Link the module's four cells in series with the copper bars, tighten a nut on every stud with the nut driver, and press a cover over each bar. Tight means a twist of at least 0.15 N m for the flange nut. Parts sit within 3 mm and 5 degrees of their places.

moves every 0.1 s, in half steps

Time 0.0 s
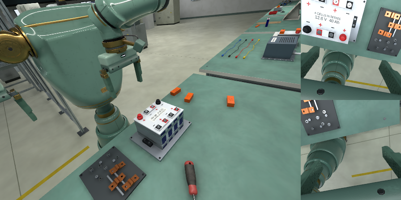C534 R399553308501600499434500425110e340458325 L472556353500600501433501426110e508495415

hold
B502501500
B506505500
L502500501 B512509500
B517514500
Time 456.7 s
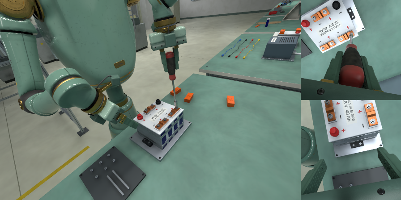C534 R468579338535586538574499433094e387555349 L512550367505600494597496524030e542469428

L502498504493390507500
L504498505493390507500
L500498503494390505500
L502500501495390507500
L499500502494390505500
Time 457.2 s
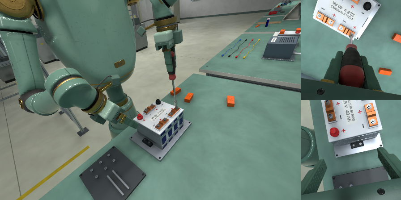C534 R468579338535586538574499433094e387555350 L513550367506600494533504594030e544474430

L498498503494390505500
L497498505494390505500
L501498506493390507500e504520508
Re500502497 L501500506493394507500
L500500503495408507500
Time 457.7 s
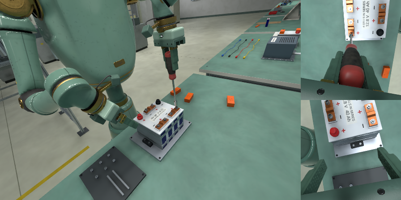C534 R468579338535586538574499433094e387554350 L513550368506600493440509579030e546480432

L498500503497428505500
L497496498499460502500
L496500499500486500500
L498498499500498500500
hold
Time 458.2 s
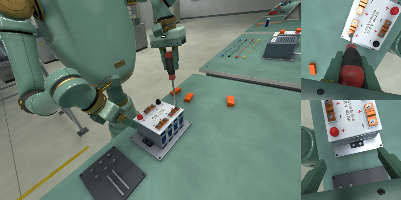C534 R468579338535586538574499433094e387555349 L512550368506600495417508554030e546483432

hold
L500500500
L500502500
hold
L500502500
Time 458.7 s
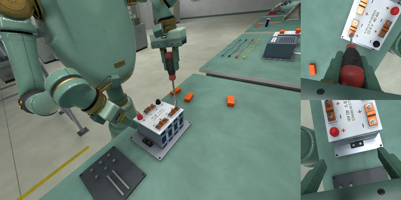C534 R468579338535586538574499433094e387555349 L513550368506600495417508554030e546484432

hold
L503502500
L503502500
L503502500
L503502500500510500500
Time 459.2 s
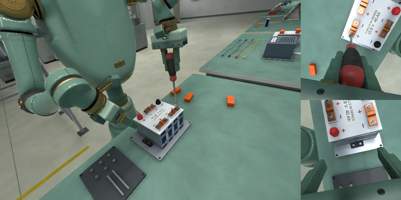C534 R468579338535586538574499433094e387555349 L513551368506600495417508555030e546484432

L501502498501520498500
L501500498501532498500
L501502498502544497500
L503502500502556497500
L501502498503566495500
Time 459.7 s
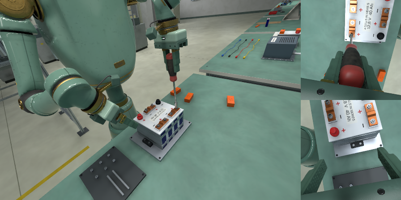C534 R468579338535586538574499433094e387555349 L514551367505600494444508582030e546482432

L500500500505586493500
L498502499506604492500
L497502500506614492500
L496500502506614492500
L500500500507614493500
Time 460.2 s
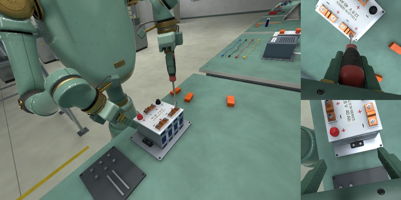C534 R468579338535586538574499433094e387555349 L513551367506600494534504594030e545476431

L501500498507614493500
L498500496507614493500
L494500498506614492500
L494502501506616492500
L499500502506614495500
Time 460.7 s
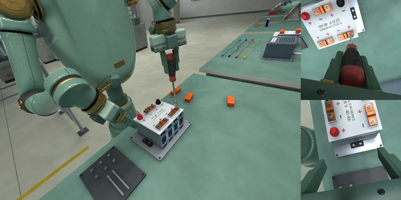C534 R468579338535586538574499433094e387555349 L512552367505600494598496518030e543470428

L500500503506614495500
L497500500507614493500
L499500502507616493500
L499500502507614493500
L497500505506614492500
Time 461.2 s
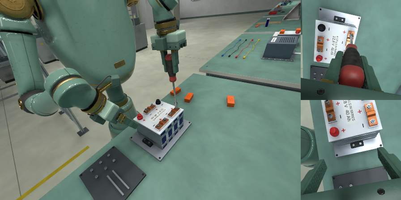C534 R468579338535586538574499433094e387555349 L512552367504600495566493425030e541466427

L498502503506616492500
L499502504506616492500
L499500504506614492500
L499500504506614492500
L502500501507614493500
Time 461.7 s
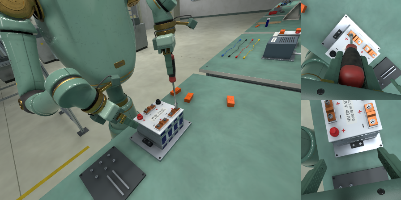C534 R468579338535586538574499433094e387555349 L511553368505600495469497405030e539462426

L504500501507616493500
L502500504506612492500
L502500501505596493500
L503500500503574495500
L501500498502542497500
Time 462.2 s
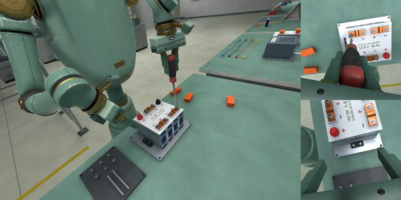C534 R468579338535586538574499433094e387555349 L512553369506600495409503460030e538460425

L500500500
hold
L499500502498500499500
hold
L500500500
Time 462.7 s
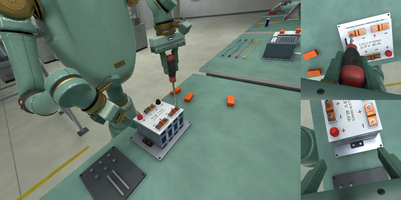C534 R468579338535586538574499433094e387555349 L512553369506600495407504462030e538459425

L499498502
L500496500500492500500
L502492501499486502500
L502490501
L499490502498492499500
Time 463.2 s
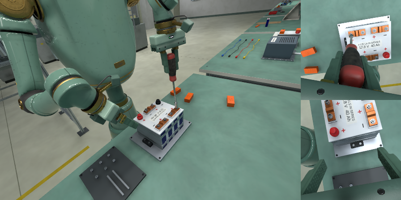C534 R468579338535586538574499433094e387555349 L512552369506600495410503456030e538459426

L497492500498472499500
L498496499498446503500
L498500499495420507500
L496500499494400505500
L497498498494392505500
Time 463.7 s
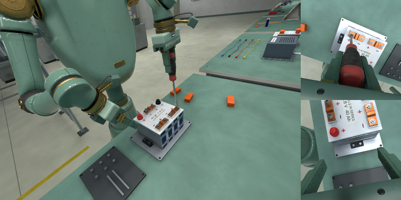C534 R468579338535586538574499433094e387555349 L512551368506600495454499411030e539460426

L497498498493390507500
L498500499493392507500
L500498497494392505500
L500498497494390505500
L501500498493390507500
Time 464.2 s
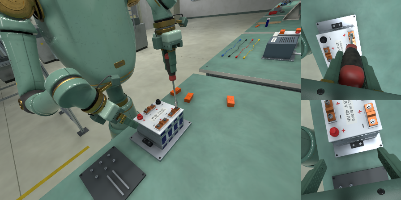C534 R468579338535586538574499433094e387555349 L511551368505600495549493413030e540464426

L503500500493390507500
L501500498494390505500
L501498498494390505500
L501498498494390505500
L501498498494390505500
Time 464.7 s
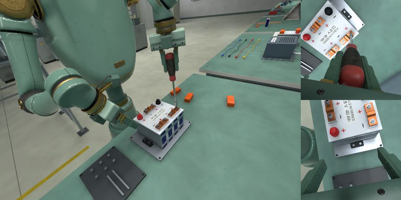C534 R468579338535586538574499433094e387555349 L512551367505600494600494494030e542469428

L502500501494390505500
L504500505493390507500
L505498503493390507500e507514507
Re500500500 L500498503494390505500
L500498503494392505500
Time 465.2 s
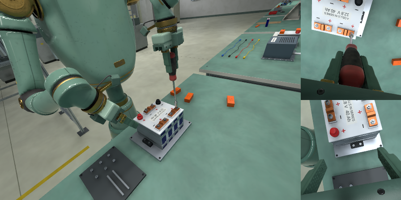C534 R468579338535586538574499433094e387554350 L513551367506600494559502580030e544473430

L500500503495390507500
L502496501495390507500
L497500505494390505500
L499500504494392505500
L501500506493392507500
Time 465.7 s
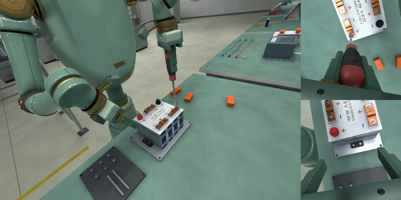C534 R468579338535586538574499433094e387555349 L513551368506600494466508594030e546480432

L498500503494392505500
L497498505494406505500e502518504
L497498500497428505500
L499498502498460503500
hold
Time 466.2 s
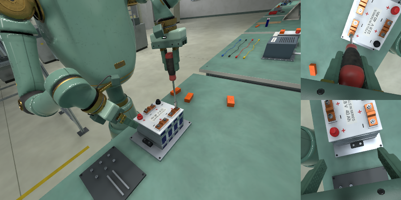C534 R468579338535586538574499433094e387555349 L513551369506600494417508555030e546485433

L499500502500498500500
hold
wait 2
L498500499
L498502499
L500502500
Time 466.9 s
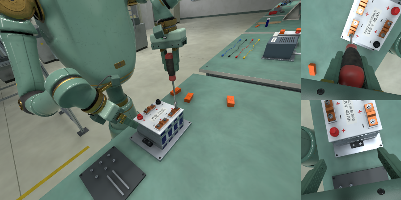C534 R468579338535586538574499433094e387555349 L513551368506600494417508554030e546486433

L502502501
hold
L501502498
hold
L502502497501510498500
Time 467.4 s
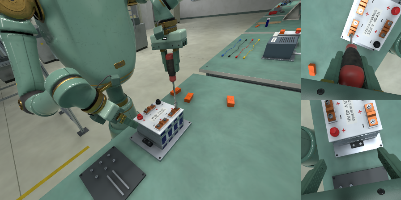C534 R468579338535586538574499433094e387555349 L513552368506600495417508554030e546486433

L503500495501520498500
L503500500500534497500
L503502500500544497500
L502500497502556497500
L501498496503566495500
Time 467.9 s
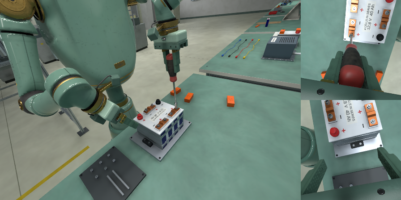C534 R468579338535586538574499433094e387555349 L514552368505600495434508575030e546484432

L500498500502586494500
L497500500503604492500
L498500499505612493500
L498502496507614493500
L497502498507614493500
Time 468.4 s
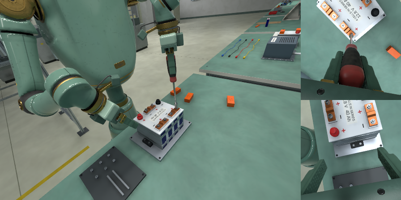C534 R468579338535586538574499433094e387555349 L513552367505600494525504597030e545478430

L496502499506614492500
L498500499506614495500
L498500499506614495500
L496500499507614493500
L494502501506614492500
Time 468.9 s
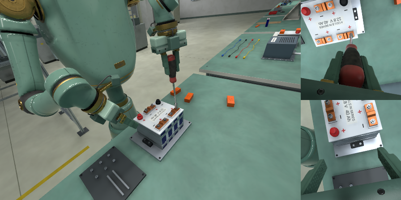C534 R468579338535586538574499433094e387555349 L512553367505600494596497528030e543472428

L498502503505614493500
L499502502506614495500
L496500502507616493500
L497502500507616493500
L496502502507614493500
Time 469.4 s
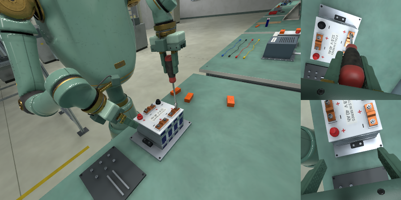C534 R468579338535586538574499433094e387555349 L511553367505600495573493432030e541467426

L500500503506614495500
L500500503506614495500
L502500504506614495500
L499502504506614492500
L499500504506616492500
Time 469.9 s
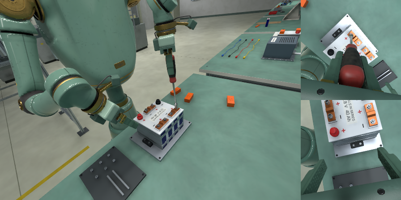C534 R468579338535586538574499433094e387555349 L512553368505600495479496402030e540463426

L502500501507614493500
L503500502506612495500
L502500501506596495500
L500502503503576495500
L500502500502544497500
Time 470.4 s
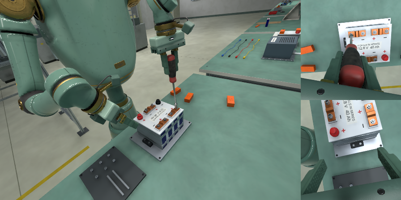C534 R468579338535586538574499433094e387555349 L512553369506600495410503456030e538460425

hold
hold
hold
hold
L498494499500492500500
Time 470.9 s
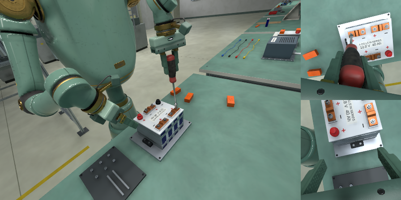C534 R468579338535586538574499433094e387555349 L512553369506600495407504462030e538460425

L500490503499486502500
L500488503499488502500
L500490503499490502500
L496494502497472500500
L497498500496446502500
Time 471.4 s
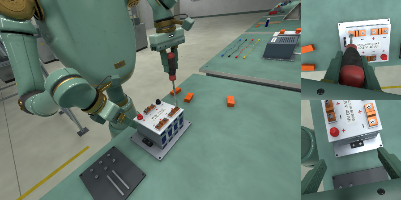C534 R468579338535586538574499433094e387555349 L512551369506600495416502445030e538459426

L497500498497418505500
L498498499495400507500
L497498498494394505500
L497498498494392505500
L497500498494390505500
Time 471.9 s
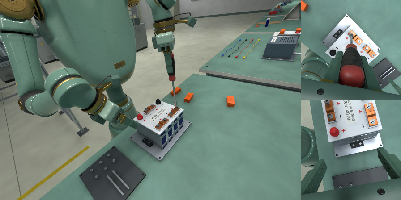C534 R468579338535586538574499433094e387555349 L511551368505600496492496400030e539462426

L500498497494390505500
L503498500493390507500
L503498500493390507500
L500498500492390504500
L501498498494392505500
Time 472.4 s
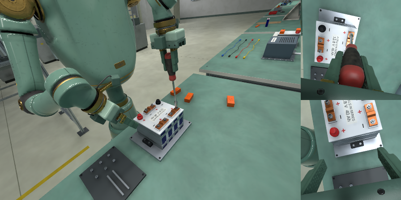C534 R468579338535586538574499433094e387555349 L511551368505600495579492439030e541466427

L500498497494392505500
L501500498494390505500
L503500500494390505500
L503498500494390505500
L502498501494390505500
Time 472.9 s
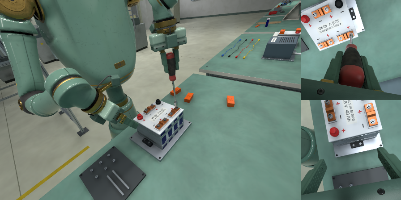C534 R468579338535586538574499433094e387555349 L512551367505600494594497533030e543471429

L502498501494390505500
L502500504493390507500
L502498504493390507500e506516509
Re500500500 L498500506494390505500
L499498504494390505500
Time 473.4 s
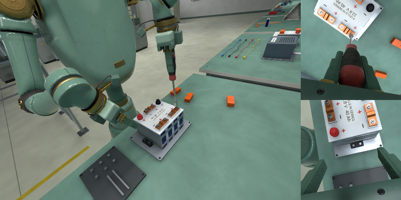C534 R468579338535586538574499433094e387555349 L512551368506600494524505597030e545476431

L499502504495390507500
L499498502494390505500
L498500503494390505500
L501498506493394507500
L500498503495408507500
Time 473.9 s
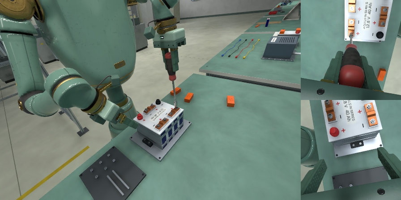C534 R468579338535586538574499433094e387555349 L513551369506600494433509574030e546484433

L498500503497428505500
L496500499499458502500
hold
L498498499
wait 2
L500500500
hold
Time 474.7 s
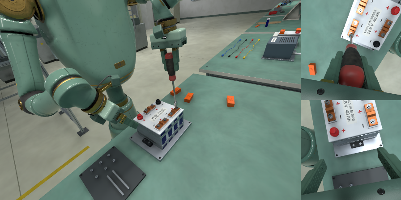C534 R468579338535586538574499433094e387555349 L513551368506600495417508555030e546487433

L500502500
L500502500
L500502500
L501502498
L501502498
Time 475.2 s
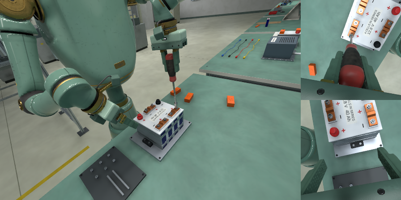C534 R468579338535586538574499433094e387555349 L513552368506600495417508555030e546487432

L501502498
L502502501498510499500
L503500502498520499500
L504500498501532498500
L502500497502544497500
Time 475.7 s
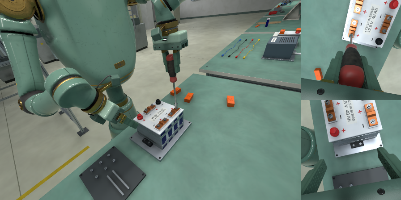C534 R468579338535586538574499433094e387555349 L514553368505600495427507568030e546487433

L500502497502556494500
L500502497502566494500
L502500497503586495500
L501500498505604493500
L500500500505612493500
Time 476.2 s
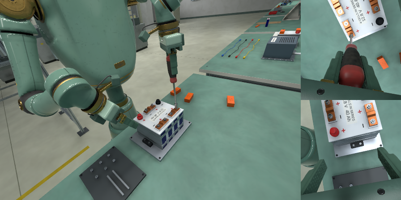C534 R468579338535586538574499433094e387555349 L513553367505600494494506600030e545482431

L496500499506614492500
L496500499506614492500
L496502499506614492500
L500502500506614495500
L500502500506614495500
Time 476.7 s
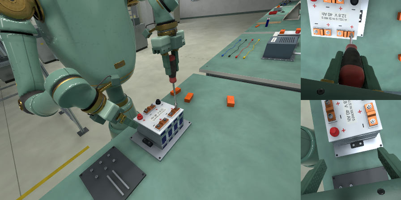C534 R468579338535586538574499433094e387555349 L513553367505600494583500556030e544475429

L497502498507614493500
L496502502506614492500
L496502502506614492500
L497500500507614493500
L497500500507614493500
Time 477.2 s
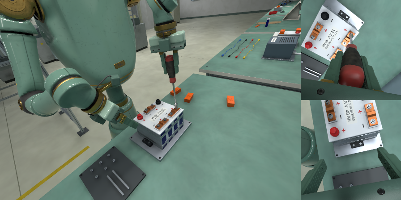C534 R468579338535586538574499433094e387555349 L512553367505600495590493458030e542470427

L497502500507616493500
L497502505506614492500
L498502506505614493500
L502500504506614495500
L502500501509614494500
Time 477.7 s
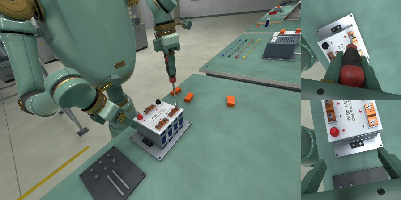C534 R468579338535586538574499433094e387555349 L512553368505600495509494401030e541465427

L500500503507614493500
L499502504506614492500
L499500504506614492500
L502500501507612493500
L503500502506598495500
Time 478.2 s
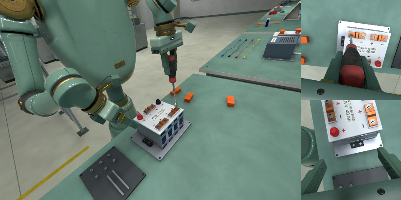C534 R468579338535586538574499433094e387555349 L512553369506600495426501433030e539461425

L503500500505574496500
L500500500502542497500
L500500500501516498500
hold
hold
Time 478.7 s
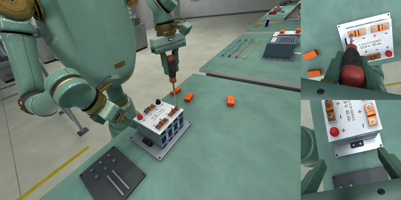C534 R468579338535586538574499433094e387555349 L512553369506600495407504463030e538461425

L498496499500492500500
L498492499500486500500
L496490502498488499500
L499492504497490500500
L502494501498472503500
